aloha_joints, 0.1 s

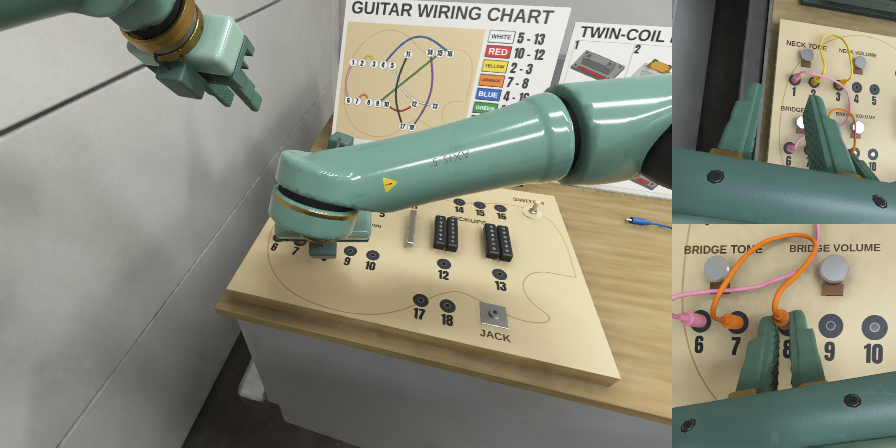R joints 113 9 -105 104 -147 96 -108, 537 14 60, 57 -1 -82, -2 -100 0, 10. L joints 119 38 -85 101 104 -87 71, 614 127 235, 60 -22 -77, -34 -94 0, 32. Torso joints 249. Base. Head 0 43. Camera 188 0 408, 73 0 -68, 0 -100 0
[2.076, 0.671, -1.492, 1.755, 1.820, -1.527, 1.240, 0.29, 1.972, 0.163, -1.825, 1.821, -2.558, 1.670, -1.877, 0.09, 0.249, 0.000, 0.000, 0.000, 0.000, 0.752]

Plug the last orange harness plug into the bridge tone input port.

[2.076, 0.671, -1.492, 1.754, 1.820, -1.527, 1.240, 0.29, 1.969, 0.168, -1.828, 1.827, -2.563, 1.667, -1.873, 0.00, 0.249, 0.000, 0.000, 0.000, -0.001, 0.751]
